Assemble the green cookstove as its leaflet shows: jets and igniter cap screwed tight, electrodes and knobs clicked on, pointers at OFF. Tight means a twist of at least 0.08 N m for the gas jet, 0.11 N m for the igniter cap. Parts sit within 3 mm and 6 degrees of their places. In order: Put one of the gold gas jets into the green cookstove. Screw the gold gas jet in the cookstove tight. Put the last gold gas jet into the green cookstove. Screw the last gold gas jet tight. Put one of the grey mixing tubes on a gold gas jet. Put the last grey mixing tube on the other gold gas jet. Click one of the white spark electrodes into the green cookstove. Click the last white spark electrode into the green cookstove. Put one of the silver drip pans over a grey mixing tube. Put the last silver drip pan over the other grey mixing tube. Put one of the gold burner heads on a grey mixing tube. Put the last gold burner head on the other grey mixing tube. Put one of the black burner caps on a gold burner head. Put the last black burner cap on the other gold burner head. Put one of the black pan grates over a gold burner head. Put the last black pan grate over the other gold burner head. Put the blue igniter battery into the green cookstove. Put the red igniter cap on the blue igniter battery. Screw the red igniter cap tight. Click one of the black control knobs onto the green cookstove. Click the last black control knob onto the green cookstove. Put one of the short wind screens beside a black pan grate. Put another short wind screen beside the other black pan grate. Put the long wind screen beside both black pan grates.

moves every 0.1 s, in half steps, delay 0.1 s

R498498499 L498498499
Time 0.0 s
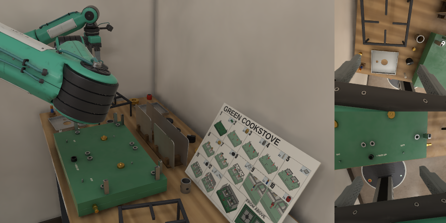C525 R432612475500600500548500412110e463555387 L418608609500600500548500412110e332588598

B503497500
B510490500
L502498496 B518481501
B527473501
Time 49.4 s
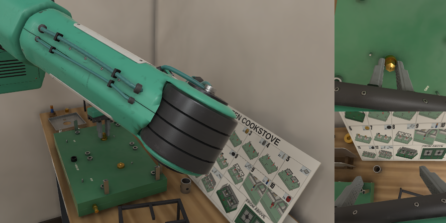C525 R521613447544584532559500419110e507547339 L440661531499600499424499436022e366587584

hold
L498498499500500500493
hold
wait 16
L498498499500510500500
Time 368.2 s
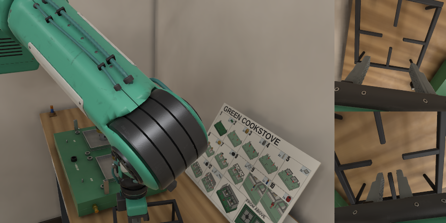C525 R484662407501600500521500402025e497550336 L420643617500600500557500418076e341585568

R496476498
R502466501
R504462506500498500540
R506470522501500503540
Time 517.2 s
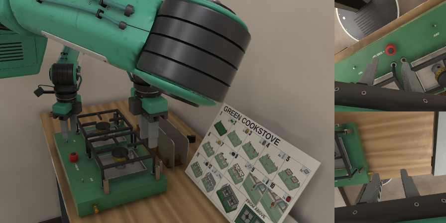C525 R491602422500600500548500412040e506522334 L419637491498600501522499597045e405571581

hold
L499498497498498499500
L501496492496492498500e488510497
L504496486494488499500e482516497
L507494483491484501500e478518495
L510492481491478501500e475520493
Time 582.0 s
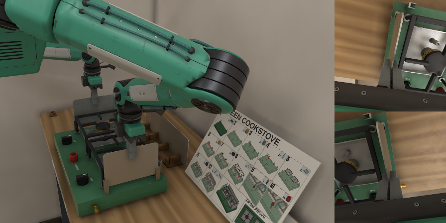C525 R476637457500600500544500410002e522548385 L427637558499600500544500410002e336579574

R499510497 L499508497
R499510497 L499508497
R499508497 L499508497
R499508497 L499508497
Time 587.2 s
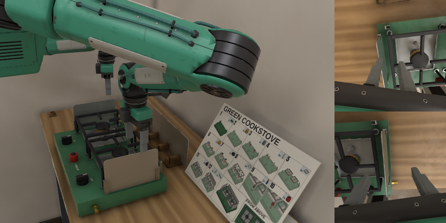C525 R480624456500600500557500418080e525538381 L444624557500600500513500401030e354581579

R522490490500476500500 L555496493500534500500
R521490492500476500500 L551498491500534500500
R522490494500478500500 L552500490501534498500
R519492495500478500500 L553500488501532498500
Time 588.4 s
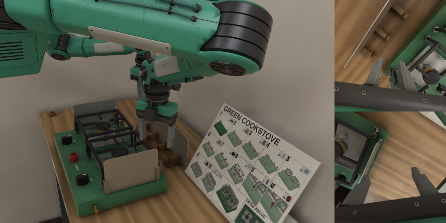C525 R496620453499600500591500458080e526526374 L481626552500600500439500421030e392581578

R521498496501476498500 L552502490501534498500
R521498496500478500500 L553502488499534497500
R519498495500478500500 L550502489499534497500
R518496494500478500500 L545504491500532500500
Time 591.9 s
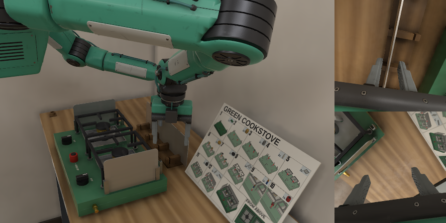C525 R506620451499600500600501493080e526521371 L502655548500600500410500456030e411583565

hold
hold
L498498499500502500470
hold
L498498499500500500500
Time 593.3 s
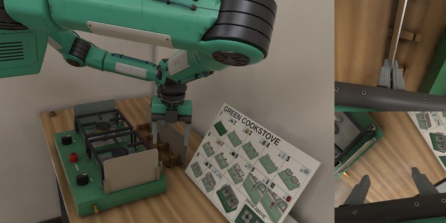C525 R506620451499600500600501493080e526521371 L502656548500600500410500456002e411583565

L499470497
L498456499
L498448499
L496444500
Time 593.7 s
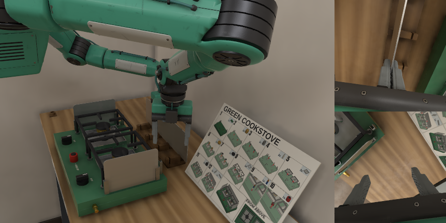C525 R506620451499600500600501493080e526521371 L502649548500600500410500456002e411582566

L494442499
L494438498
L494438498
L493438497
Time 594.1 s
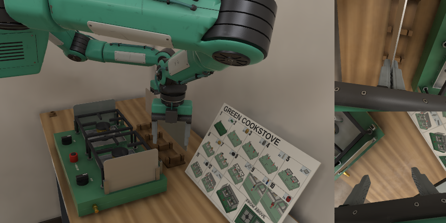C525 R506620451499600500600501493080e526521371 L501636548500600500410500456002e410579570

L489442491
L479456478
L468468467
L463482460
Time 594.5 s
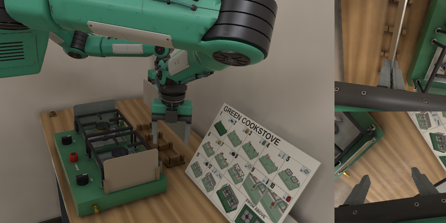C525 R506620451499600500600501493080e526521371 L498626544500600500410500456002e409577573

L462494458
L459498454
L458498456
L459498454
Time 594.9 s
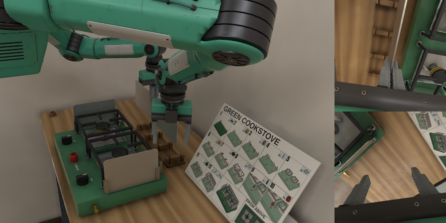C525 R506620451499600500600501493080e526521371 L490624535500600500410500456002e405580572

L462498456
L461500455
L462500458
L468504463
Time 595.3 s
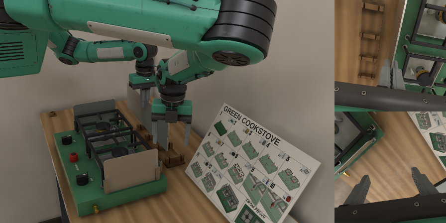C525 R506620451499600500600501493080e526521371 L481625525500600500410500456002e402583571

L475508472500500500500
L483512484
L490514493
L494508498
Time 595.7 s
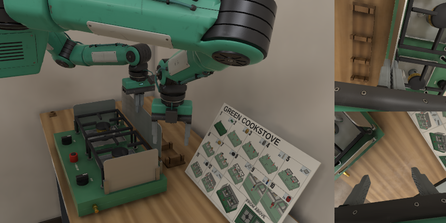C525 R506620451499600500600501493080e526521372 L477628520500600500410500456002e399586569

hold
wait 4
L500498500
L500500500
L498500499
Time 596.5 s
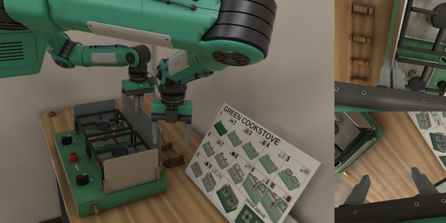C525 R506620451499600500600501493080e526521372 L477629519500600500410500456002e399586569

L496500498
L496502498
L497502501
L497500501
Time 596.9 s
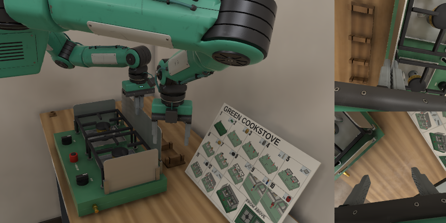C525 R506620451499600500600501493080e526521372 L477630519500600500410500456002e399587568

L498500499
L498502499
L498502499
L496502500
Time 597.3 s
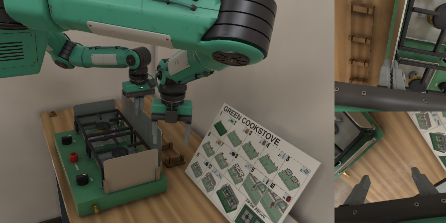C525 R506620451499600500600501493080e526521372 L477630519500600500410500456002e398587568

L496502500
L497502501
L500504500
L498506499
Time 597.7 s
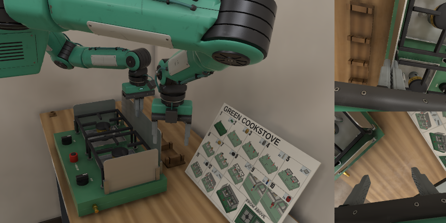C525 R506620451499600500600501493080e526521372 L477632519500600500410500456002e398587568

L498506499
L497506501
L498508499
L498508499
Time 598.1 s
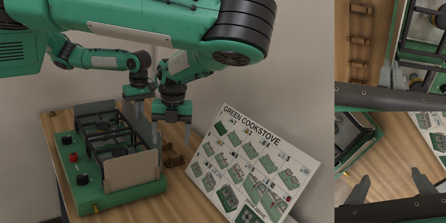C525 R506620451499600500600501493080e526521372 L477634519500600500410500456002e398588568

L498508499
L496508500
L496508500
L498508499
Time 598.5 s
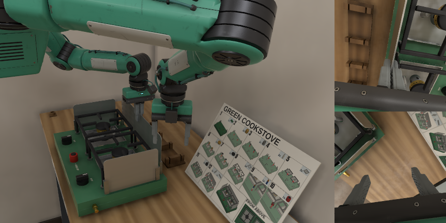C525 R506620451499600500600501493080e526521372 L477636519500600500410500456002e397588567

L498508499
L498508499
L497508501
L497508501
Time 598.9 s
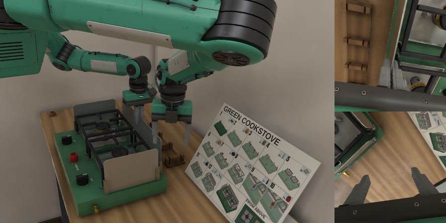C525 R506620451499600500600501493080e526521372 L477639519500600500410500456002e397589567

L496506500
L496504498
L498504499
L498502499
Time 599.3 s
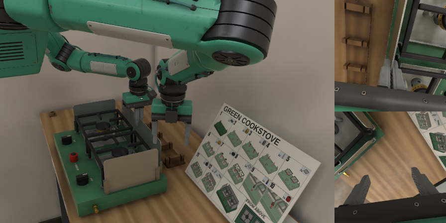C525 R506620451499600500600501493080e526521372 L477641519500600500410500456002e396589566

L496500498
L496502498
hold
L499500502
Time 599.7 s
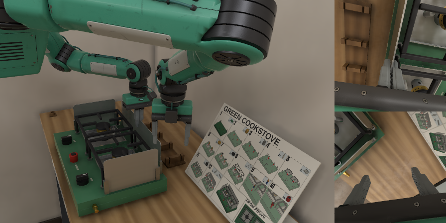C525 R506620451499600500600501493080e526521372 L477642519500600500410500456002e396589566

L499500502
L497500501
L498502499
L498504499
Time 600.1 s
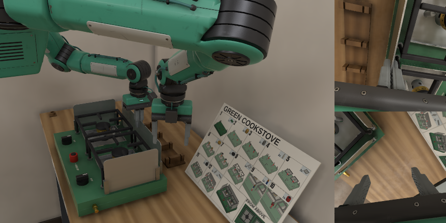C525 R506620451499600500600501493080e526521372 L477643519500600500410500456002e396589566

L497496501
hold
L498498499
hold
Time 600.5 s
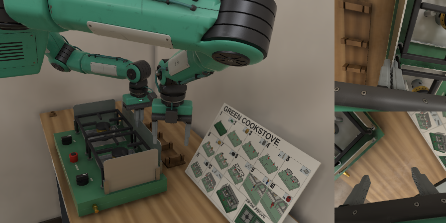C525 R506620451499600500600501493080e526521372 L477643520500600500410500456002e396589566

hold
hold
L498498499500500500516
hold
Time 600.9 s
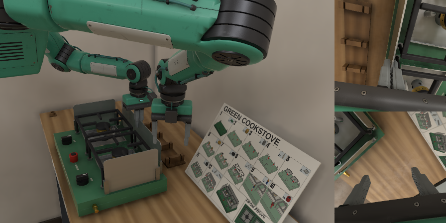C525 R506620451499600500600501493080e526521372 L477643519500600500410500456002e396589566

hold
hold
hold
hold
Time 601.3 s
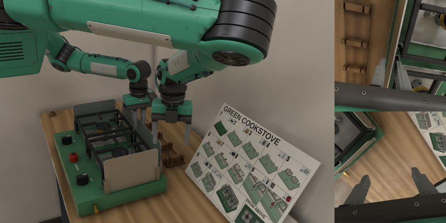C525 R506620451499600500600501493080e526521372 L477642519500600500410500456018e396589566

R498494495500500500530 L497482501
R497488488 L497460503
R496484483 L499444502
R497482481 L499434502500500500540
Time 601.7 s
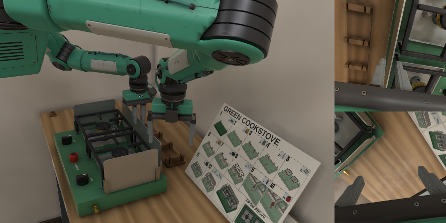C525 R506618449499600500600501493110e525520370 L477637520500600500410500456018e397588567

R498482480 L499428513500500500540
R497480477500502500500 L496432531500500500540
R491480475500504500500 L491446553500500500540
R487482475500506500500 L486460568500500500540
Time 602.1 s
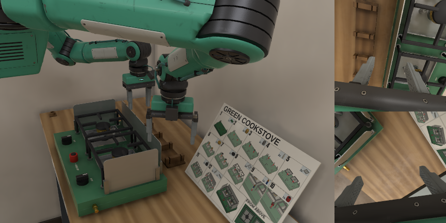C525 R506614445499600500600501492110e524518364 L477622524501600500410501456069e398584571

R484484476498506499500 L485466576500500500531
R484484476498508499500 L485468576
R484484476500508500500 L485470576
R486484477500506500500 L482474573
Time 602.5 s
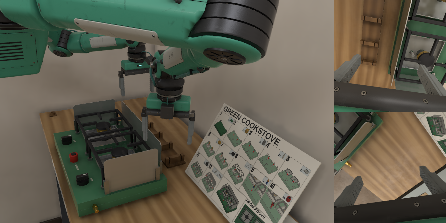C525 R503611439499600500599501487110e521517358 L474615541501600500410500456110e392578580

R484484476500506500500 L477478575500502500500
R484486476501508498500 L472484577500504500500
R482488475501506498500 L466488579502506501500
R482490477498504499500 L468488575502508501500
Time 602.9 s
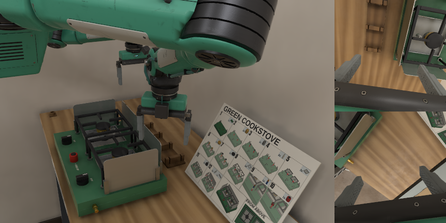C525 R500608434500600501598500482110e518516351 L469611558500600500409500458110e383571588

R482492477 L470488576500508500500
R482494475500502500500 L470488574500506500500
R481496474 L467490573500506500500
R481498474 L467490568500508500500
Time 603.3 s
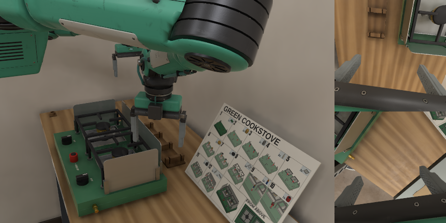C525 R496607429500600500598500480110e515516346 L463609575500600500407500463110e373564594

R484498476 L472492562500506500500
R486498481 L479496554500504500500
R490500487e496496494 L485496541500504500500
R493502491e499494497 L487496529
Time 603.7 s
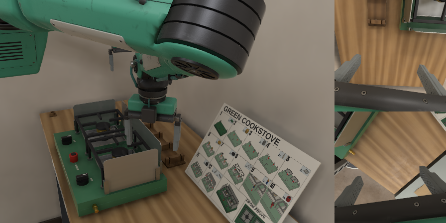C525 R493607424500600500598500480110e511516340 L457608588500600500405500467110e365558597

R494500493 L494498515
L496498505
hold
hold
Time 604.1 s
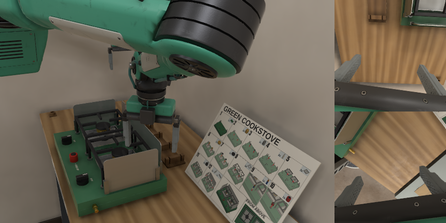C525 R492607423500600500598500480110e511515340 L456607591500600500405500468110e363556597

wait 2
L499498497501502498500
R501500498
L498498499500500500500
hold
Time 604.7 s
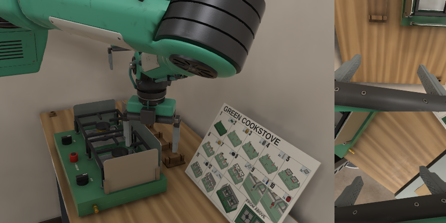C525 R493607423500600500598500480110e511515340 L456607591501600500405501469110e363555597

R498498499
hold
hold
hold
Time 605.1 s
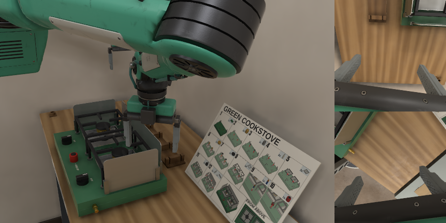C525 R493607423500600500598500480110e511515340 L456607591500600500405500469110e363555597

hold
hold
hold
hold
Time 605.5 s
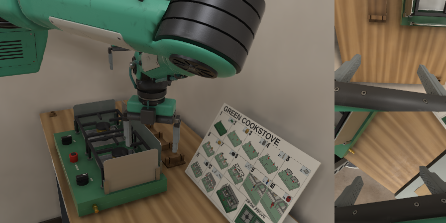C525 R493607423500600500598500480110e511515340 L456607591500600500405500469110e363555597

done
